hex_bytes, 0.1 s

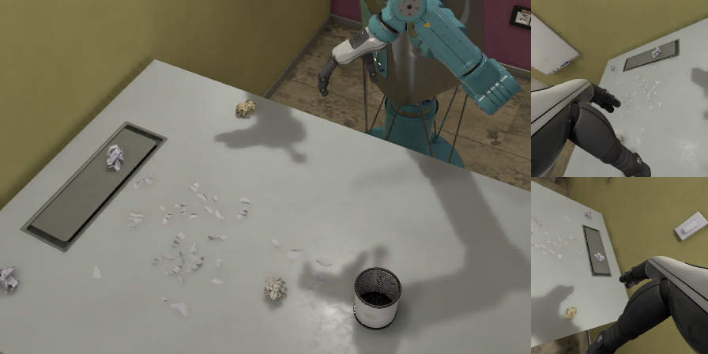R -34 933 1424, 0 100 0, -97 0 -26, 96, tips 15 -12 123, 21 106 124, 4 106 125. L 123 950 1073, 0 100 0, 98 0 22, 96, tips 15 9 124, 21 -101 125, 4 -102 125. Camera 1344, -4 76 65, 100 6 0

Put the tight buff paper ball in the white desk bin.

80080080080080080000080080080080080080080080080083E7E09188047FD8C91668027D77FA800800800800822800
